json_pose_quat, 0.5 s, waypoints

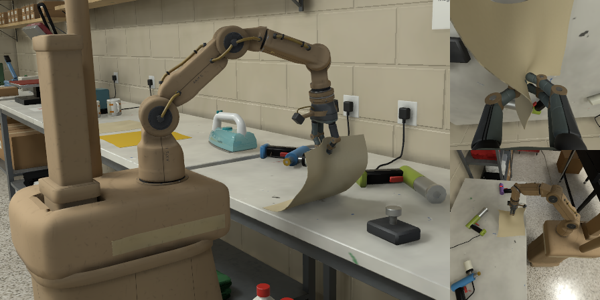R 455 -123 160, 17 3 -98, 0 100 3, 0, tips 0 -4 121, 10 8 122, -10 7 122. Camera -465 -1129 445, 51 83 -20, 85 -53 -4
{"arm": {"position": [0.455, -0.123, 0.160], "rotation": [0.087, 0.000, 0.996, 0.017], "gripper": 0.000, "thumb": [0.000, -0.004, 0.121], "index": [0.010, 0.008, 0.122], "middle": [-0.010, 0.007, 0.122]}}

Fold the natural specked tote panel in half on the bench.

{"arm": {"position": [0.458, -0.111, 0.143], "rotation": [0.088, -0.024, 0.984, -0.150], "thumb": [0.000, 0.021, 0.102], "index": [0.010, -0.012, 0.111], "middle": [-0.010, -0.014, 0.110]}}
